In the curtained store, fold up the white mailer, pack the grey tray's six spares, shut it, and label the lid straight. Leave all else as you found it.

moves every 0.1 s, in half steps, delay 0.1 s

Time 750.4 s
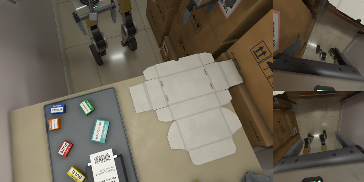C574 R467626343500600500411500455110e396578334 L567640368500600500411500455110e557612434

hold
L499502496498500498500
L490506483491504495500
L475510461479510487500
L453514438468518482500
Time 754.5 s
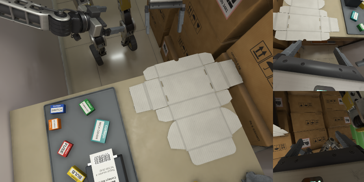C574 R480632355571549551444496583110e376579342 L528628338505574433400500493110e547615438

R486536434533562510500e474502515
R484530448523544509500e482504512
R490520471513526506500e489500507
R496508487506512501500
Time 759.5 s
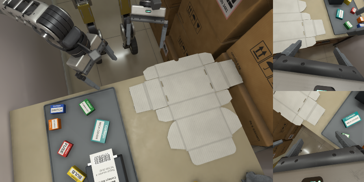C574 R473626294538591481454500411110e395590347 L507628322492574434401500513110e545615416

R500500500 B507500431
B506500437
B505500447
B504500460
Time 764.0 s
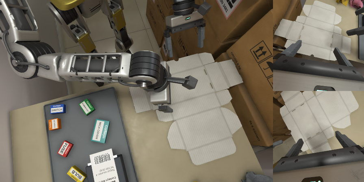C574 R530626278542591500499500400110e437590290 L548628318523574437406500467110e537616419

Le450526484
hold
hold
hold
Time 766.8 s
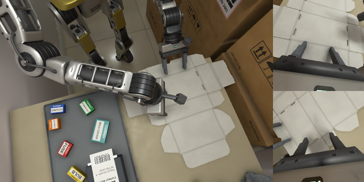C574 R529644272542591498495500400072e437596293 L545658312521573435405500470077e519625418

L488448529506506499500
R500498500 L497448522505514489500e518494514
L501478512510524483500e525490507
L503494508511530479500
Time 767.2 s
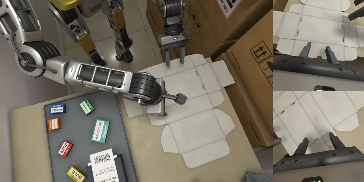C574 R529644272542591498496500400072e437596293 L544650316520575437403506477050e521625421

L503498508511532479500
L501500510511532479500
L501500510511530479503
L503500510511530479500
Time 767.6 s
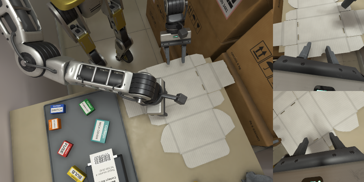C574 R530644272542591498496500400072e437596293 L544650318517577438403523501050e528622422

L503500510511532479494
L503500510511532479500
L503500510511530479500
L503500510511530479500
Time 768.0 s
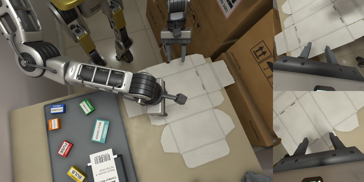C574 R530644272542591498495500400072e437596293 L545650320515579441411537526047e535618424

R506504501 L501500510511530479500
R529520508 L503500510511530479500
R554536517500498500500 L503500510511532479500
R568546520 L504500513511532479503
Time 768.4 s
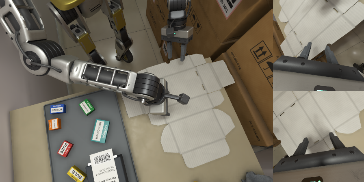C574 R534647273542591498496500400072e440596294 L545650323515581444426547548047e540615425

R566546520500498500500 L503502512511530479500
R550542516 L503500510511530479496
R533540512 L503500508511530479500
R517536506 L503502508511530479500
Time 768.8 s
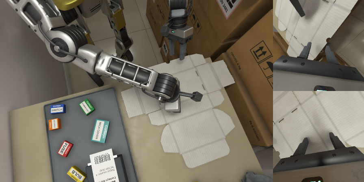C574 R546656277542591499497500400072e456593303 L546650325516583447447552567044e545611426

R506532503 L503506508511530479500
R500522500 L503512506510526483500
L506524499511520489500
L508546487512512497500
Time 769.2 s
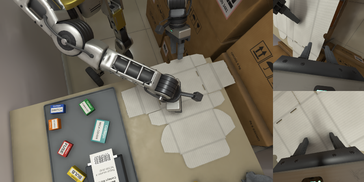C574 R547659278543590499497500400072e461592307 L546652327517585450470553579044e548608425

L509556477510504501500
L510522469502500500500
L512480465494498499500
L512454465490498497500
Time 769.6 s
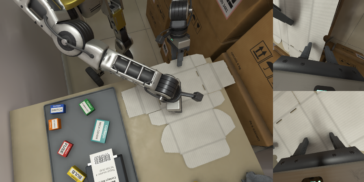C574 R548659278543590499497500400072e461592307 L548658322516587453473549583045e547608420

R496522503 L513442461488500497500
L512444449
L515456441
L520474436498500500500
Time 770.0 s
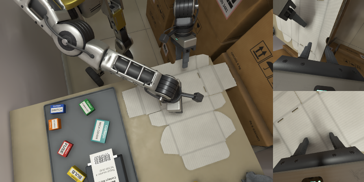C574 R548659277543590498497500400071e461592307 L550648315517585450474553581045e548606415

L522488434502500502500
L524504436506498503500
R493522505501498504500 L521522440510498503500
L520542450510500503500
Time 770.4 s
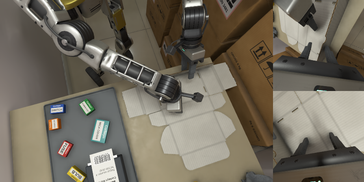C574 R548659277544590498497500400071e461592307 L555647302516587453472549583045e547602402

L515550460510500503500
L509540479
hold
hold
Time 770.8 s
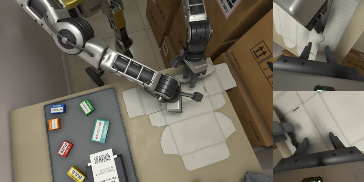C574 R548659278544590498497500400071e461592307 L556651296514590459472544586045e543599390

L504524497500498498500
L501506512510496497500
L494486530523494495500
L493480541529494493500
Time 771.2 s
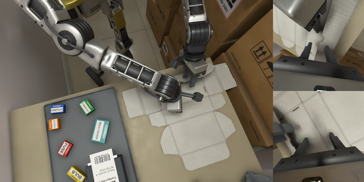C574 R548659278543590499497500400071e461592307 L556651298515592464471539588044e543599390

L492484545529494493494
L497502542527496493500
L500520536525496493489
L500538532525496495500
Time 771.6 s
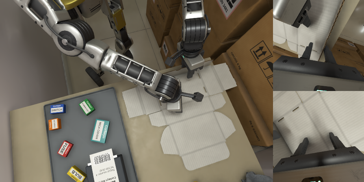C574 R548659278543590499497500400071e461592307 L554649307520597484470522593028e544596388

L499544524523498497500
L500530514
L501512504504500499500
hold
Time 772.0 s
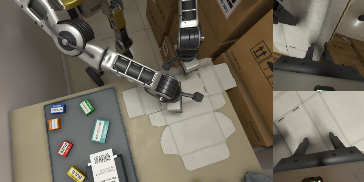C574 R548659278543590499497500400071e461592307 L554655312523597496469511594027e541597385

L500502498500500500473
hold
hold
hold
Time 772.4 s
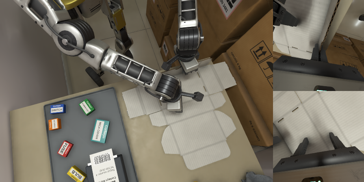C574 R548659278543590499497500400072e461592307 L554655311523597496469512594003e541597385

hold
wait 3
R496496498
R495472493502504502495
R482454486508508497500
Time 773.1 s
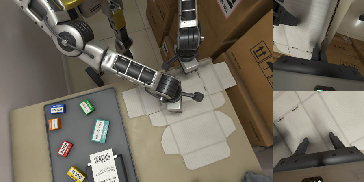C574 R548658278542591499497500400071e460592307 L554655311523597496469511594003e541597386

R464456480517512492494
R445468471526516489500
R437474468529518490493
R433478468529518490500e425514467
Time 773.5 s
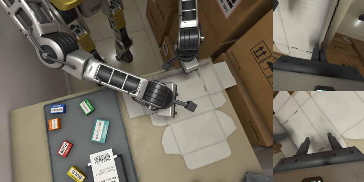C574 R539649273548588507487515402053e449595299 L554655311523597496469511594003e542597386

R433478470530518488494
R431478467532518488500
R433476468532518488493
R433474468530518488500
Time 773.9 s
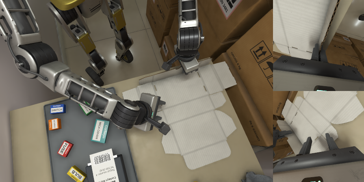C574 R524644266557580519476538410040e433598293 L554655311523597496469511594003e542597386

R434474466530518488493
R434474466532518488500
R439476470531518490505 L500502504500498502500
R460484485529518490500 L496490518495498507500
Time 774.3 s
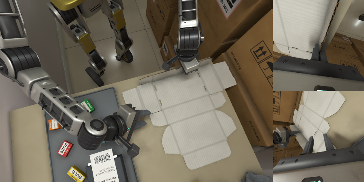C574 R510638258567569527469559425033e421600292 L554655311523597496469511594003e542597386

R484490500530518488507 L490474531488498515500
R499492512530518488500 L490462535484498518500
R504494515529520490506 L490460535483500520500
R504496515529520490500 L490462535484500518500
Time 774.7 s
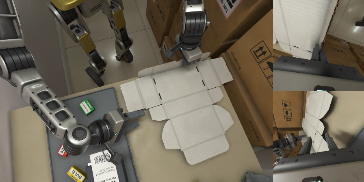C574 R507635259576557532466576445052e415602293 L552649318514598487466517593003e547599395

R504494515529518490507 L490464533486498516500
R504494515530518488500 L494478519491498511500
R504496515530520488507
R504498515532520488500 L500500500
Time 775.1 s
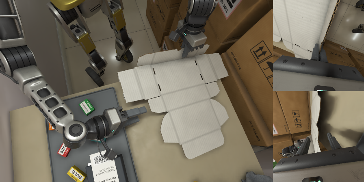C574 R507634262585543531467589468066e413607297 L551643323504598478464522591003e551600406

R508496515528518489500
R532504518517510494500 L500500500
R556514523506504497496
R568518522
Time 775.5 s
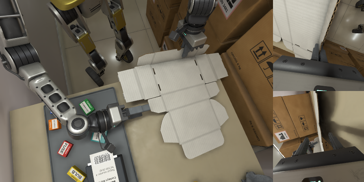C574 R512634265590533528470595487064e412612302 L551643323504598479464522591003e551600406

R566520520
R566518518
R566516520500500502476
R558506517500500500500
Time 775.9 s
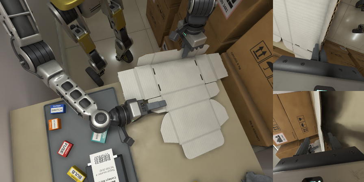C574 R527638270590532528470595487047e423612304 L551643323504598479464522591003e551600406

R545500514500500496500
R523498509
R508498503 L500500500500502500500
hold
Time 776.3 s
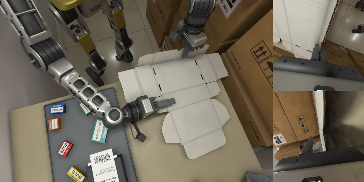C574 R534639273591531529472595488038e432611305 L551643323504598478464522591003e551600406

R500500500500500500470 L500500500
hold
hold
hold
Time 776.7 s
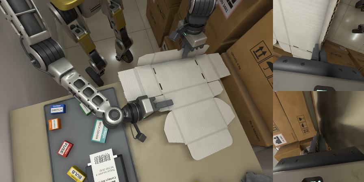C574 R534639272591531528472595488006e432611305 L551643323504598478464522591003e551600406

R500500500498500500500
R498504500490496499500 L498504498506502499500
R496510498480494500500e495496493 L496508498512504497500
R496512498476492499500 L496510498514504498500
R498510500474492497500 L498508498512502497500
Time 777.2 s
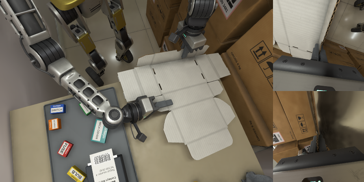C574 R534640272590532528473594480006e431611304 L550644323504598483465518592003e550600404

R498512502474490497500 L498510498509502495500
R498514500474490499505 L498510498505502493500
R498514500476490499500 L498510498503500494500
R498512502476490499500 L500510498503502494500
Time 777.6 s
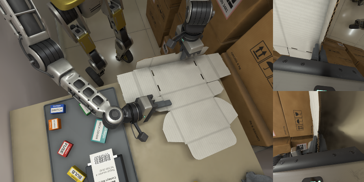C574 R533642272589536528476589461008e431610304 L550646322507599489467513593003e549599400

R498512502476490499497 L498512500503502494500
R496514501474490499500 L496512500503500494500
R496516500474490499500 L496512498503500494500
R498516502474488499500 L498510498503502492500
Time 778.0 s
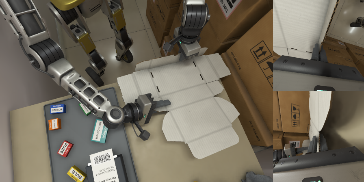C574 R533645272588539527481581444012e431611304 L549649322510599491467512594003e548600399

R498522504472486501500 L498512498503502490500
R496526503468486502507 L498516500505502489500
R493528505466484502500 L496518498505502489500
R493526505466482502500 L496518498505502489500
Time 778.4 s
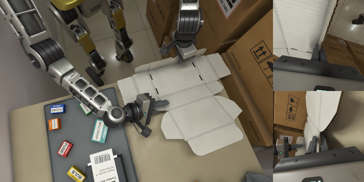C574 R532649273586543527488569428013e431611304 L549652322517598494467511594003e547600397

R495522505465482504500 L498516500503502490500
R497512506465482504500 L498510500
R499502508466482502500 L498504500500502498500
R501498508468482502500
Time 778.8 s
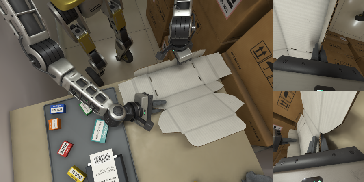C574 R531653274582550526498549413013e431611304 L549655322523597497468511594003e545601395

R501496504468480502500 L499504494
R504494500468480502500 L499504488
R504494497468480502500 L500504482
R504496497469480502506 L502506480
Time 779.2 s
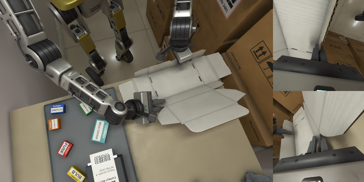C574 R530652274578557525510528405012e430610303 L549655321523597497467511594003e544601394

R506496499474480499500 L502506480
R508496499478482497506 L502506480
R508496499484486498500 L501506478
R508496499488490497507 L501506478500504500500
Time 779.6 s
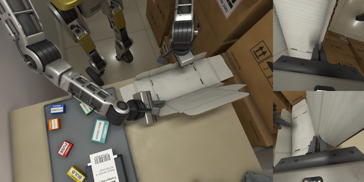C574 R531651273575561524523509403010e431608301 L550655318523597498467510594003e543599391

R506498501492492497500 L501506478
R508502501492494497507 L500506480
R508516503496496498500 L500506486
R507528505
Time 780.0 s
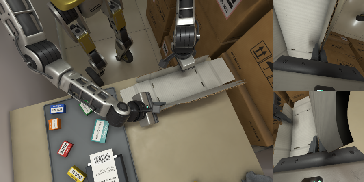C574 R531651272575562523529500404007e431607300 L551655314523597498468509594003e542598387

R507522505502498500490
hold
R504512502
L497506496
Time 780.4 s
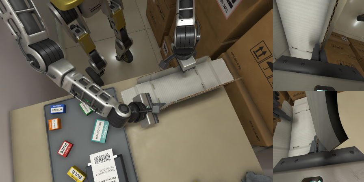C574 R531653272575561524531500405002e433607301 L552655314523597497467510594003e542598387

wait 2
L497506496500504500525
hold
L498506498500502500500
hold
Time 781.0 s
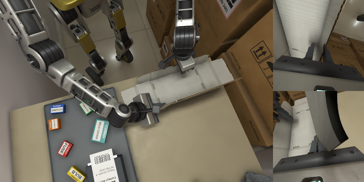C574 R531653272575561524531500405002e433607301 L551655313523597497469510594028e541598387

L507478505496492501496
L515438512490480503500
L520418519486470502500
L518430520483466504500
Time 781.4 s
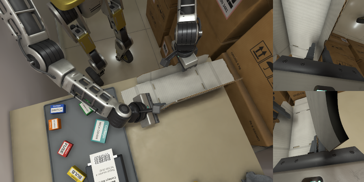C574 R531653272575561524531500405002e433607301 L552649314523597495462514592024e544597389

L516456518485466508495
L514480514487468510500
L513494512487468510500
L512500514485468510500
